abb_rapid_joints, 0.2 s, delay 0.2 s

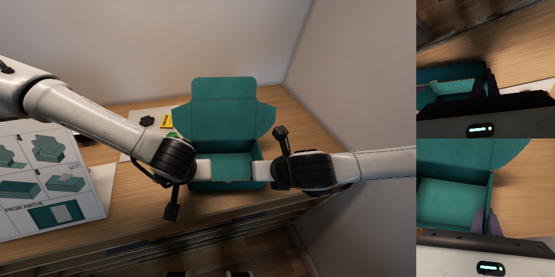R joints 84 49 -108 136 -140 77 94, 417 -169 31, 50 2 -87, 3 -100 -1, 13. L joints 102 19 -118 125 -115 71 -66, 385 59 33, 34 1 -94, -3 100 -1, 9. Torso joints 331. Base. Head 0 49. Camera 148 0 497, 66 0 -75, 0 -100 0
T_ROB_R: MoveAbsJ [84.4,49.4,-108.3,135.6,-139.7,77.2,94.4], vmax, fine, tool0;
T_ROB_R: g_MoveTo 13.2;
T_ROB_L: MoveAbsJ [101.9,18.6,-117.6,124.9,-114.8,70.9,-65.6], vmax, fine, tool0;
T_ROB_L: g_MoveTo 9.0;
Set_torso [330.8];
Set_base [0.0,0.0,0.0];
Set_head [0.1,48.7];

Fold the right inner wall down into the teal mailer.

T_ROB_R: MoveAbsJ [84.5,49.4,-108.2,135.5,-139.4,77.2,94.2], vmax, fine, tool0;
T_ROB_R: g_MoveTo 10.9;
T_ROB_L: MoveAbsJ [101.8,18.6,-117.8,124.9,-114.9,71.1,-65.4], vmax, fine, tool0;
T_ROB_L: g_MoveTo 0.2;
Set_base [0.2,0.2,0.0];
